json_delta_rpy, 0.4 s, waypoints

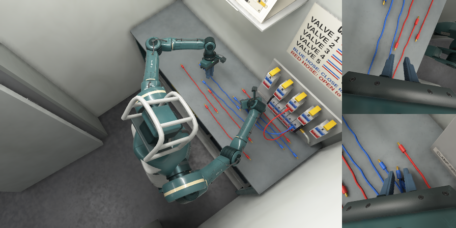R 570 145 46, 9 54 -84, 99 -17 0, 23. L 418 347 139, -13 -38 -92, -89 -36 28, 24. Base. Camera 104 -274 1393, 1 36 -93, 93 -34 -12

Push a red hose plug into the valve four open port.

{"right": {"position": {"x": -3.0, "y": 2.8, "z": -20.0}, "rotation": {"roll": -7.4, "pitch": 0.9, "yaw": 1.0}, "grip": 0.16}, "left": {"position": {"x": -0.2, "y": 1.0, "z": 0.0}}, "base": {"forward": 0.2, "left": 0.0, "turn_left": 0.0}}
